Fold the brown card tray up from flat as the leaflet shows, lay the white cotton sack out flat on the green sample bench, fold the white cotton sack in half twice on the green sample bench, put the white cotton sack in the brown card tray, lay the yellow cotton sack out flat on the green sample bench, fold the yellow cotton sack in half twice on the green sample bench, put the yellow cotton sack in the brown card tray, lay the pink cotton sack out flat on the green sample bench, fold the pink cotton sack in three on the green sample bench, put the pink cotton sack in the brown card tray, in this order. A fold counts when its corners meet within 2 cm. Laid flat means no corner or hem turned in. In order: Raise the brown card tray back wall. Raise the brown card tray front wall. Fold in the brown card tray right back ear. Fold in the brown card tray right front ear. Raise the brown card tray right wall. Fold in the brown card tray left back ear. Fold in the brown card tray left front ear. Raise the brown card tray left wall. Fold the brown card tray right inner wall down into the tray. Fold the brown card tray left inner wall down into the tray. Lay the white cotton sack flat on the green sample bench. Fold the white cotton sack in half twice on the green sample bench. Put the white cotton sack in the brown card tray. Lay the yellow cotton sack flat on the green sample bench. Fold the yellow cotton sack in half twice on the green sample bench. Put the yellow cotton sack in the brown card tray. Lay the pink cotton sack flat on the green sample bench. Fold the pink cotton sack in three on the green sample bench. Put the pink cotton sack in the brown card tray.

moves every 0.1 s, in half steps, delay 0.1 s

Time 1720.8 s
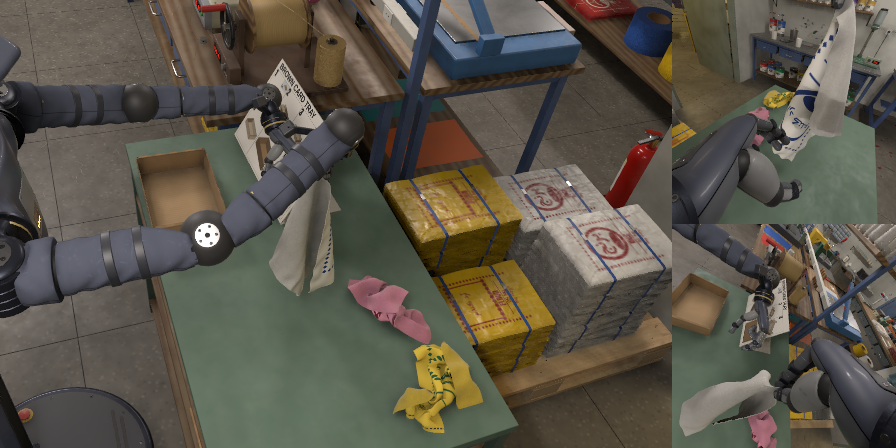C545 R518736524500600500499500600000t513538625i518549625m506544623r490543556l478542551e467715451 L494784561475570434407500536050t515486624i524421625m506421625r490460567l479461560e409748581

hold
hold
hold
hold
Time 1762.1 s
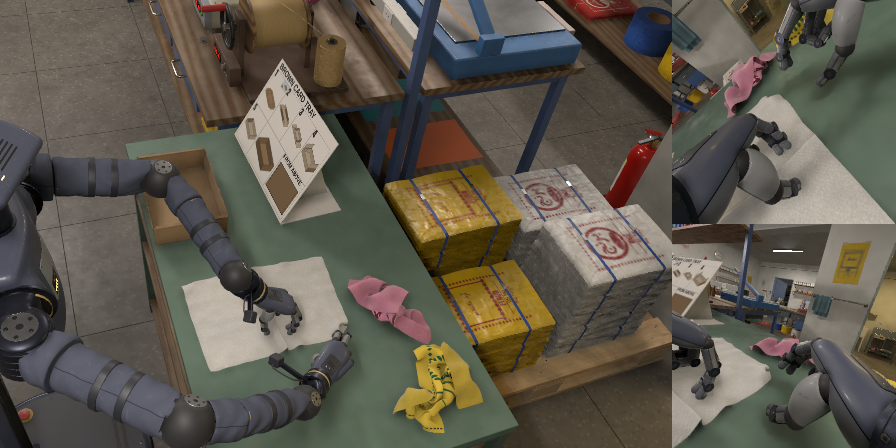C545 R530840483500575566565450557050t515515624i524579625m506580625r490540566l479539560e464775397 L501851502502600495402501478039t514483625i523429625m506430625r490460566l478461560e424784559

Li500504500m500505500
L501508502t500494500i500504500m500505500
Lt500494500i500504500m500505500
L501510502t500494500i500504500m500505500
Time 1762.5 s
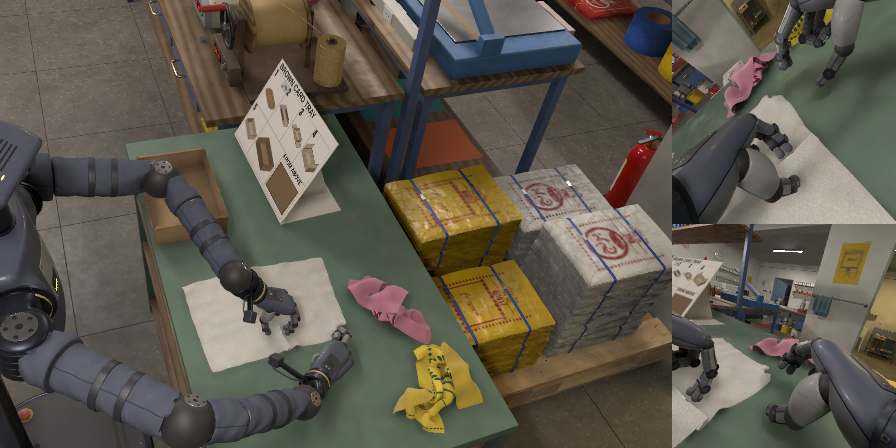C545 R530840483500575566565450557050t515515624i524579625m506580625r490540566l479539560e464775397 L501851502502600495402501478029t515479625i523434625m506436625r490460566l478461560e424784559

Lt500493500i500504500m500505500
L499508503t500493500i500504500m500505500
Lt500493500i500504500m500505500
Lt500493500i500505500m500505500
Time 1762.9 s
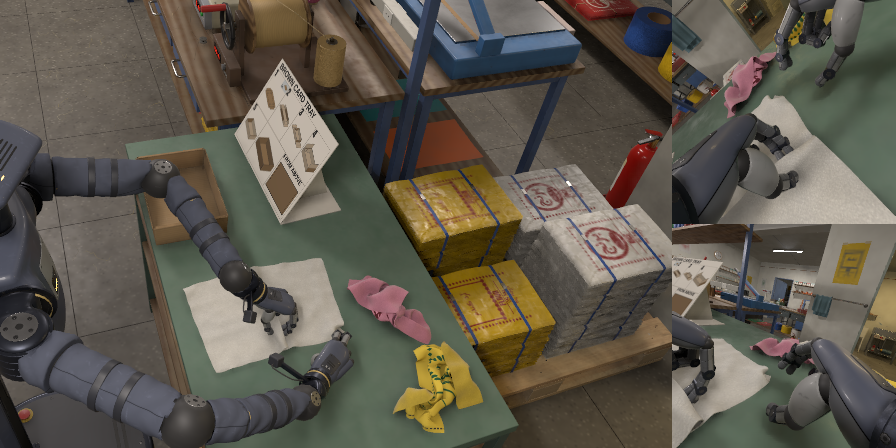C545 R530840483500575566565450557050t515515624i524579625m506580625r490540566l479539560e464775397 L501851502502600495402501478017t515473625i523439625m506442625r490460566l478461560e424784559

Lt500493500i500505500m500505500
Lt500493500i500505500m500505500
Lt500493500i500505500m500505500
Lt500493500i500505500m500505500
